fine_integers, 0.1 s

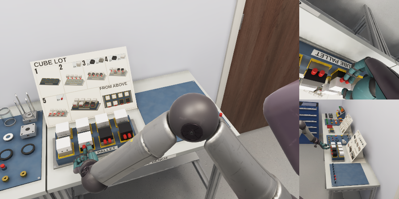R 508 432 892, 100 0 0, 0 28 -96, 18, tips 15 30 124, 24 63 125, 6 63 125, -10 40 66, -21 39 60. Base. Camera -90 369 1602, 72 -22 -65, -31 -95 -2
50760,43161,89244,-9991,13291,-9968,1785,1466,3032,12399,2357,6333,12518,631,6300,12513,-1011,4006,6565,-2134,3880,5955,0,0,0

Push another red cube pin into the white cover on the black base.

48507,42226,89301,-10155,13536,-9984,1788,1464,3044,12399,2366,6305,12541,630,6377,12516,-1020,4051,6514,-2099,3885,5959,2,2,1
